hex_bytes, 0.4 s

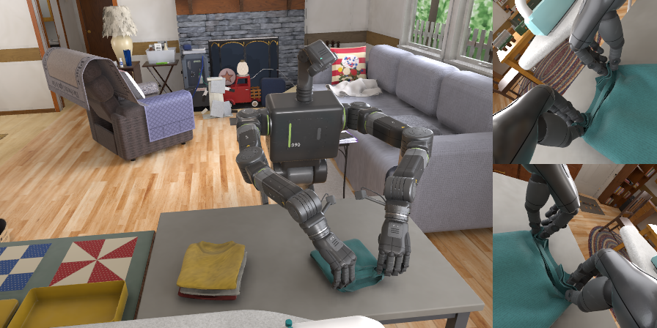R 221 710 781, 3 100 3, 73 -1 -68, 2, tips 15 38 125, 22 55 126, 4 55 126, -13 53 122, -29 55 110. L 343 709 812, -4 100 0, 33 1 94, 0, tips 14 -40 125, 22 -53 126, 3 -52 126, -13 -52 122, -29 -54 110. Base. Camera 1547, -2 42 91, 100 4 0

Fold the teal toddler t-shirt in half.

800800800800800800AF47F874180E80386A7FA7FF87880980F85E7FC81387E7ED800800800800800800B027F38C580F7FC7637FF7FE7937F08027728038147887F6800800800
